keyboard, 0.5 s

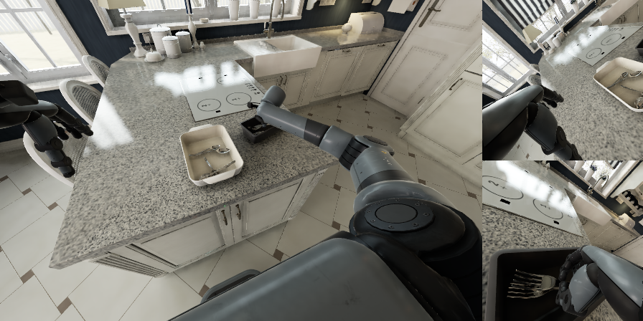R 116 505 667, -5 100 -5, 18 5 98, 0, tips 17 37 107, 24 51 109, 6 44 65, -13 42 58. L -344 237 234, 0 100 0, 38 0 -92, 96, tips 17 13 122, 29 -106 123, 6 -107 125, -18 -107 121. Camera 556, 0 76 65, 100 0 0

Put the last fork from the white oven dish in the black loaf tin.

R> f20
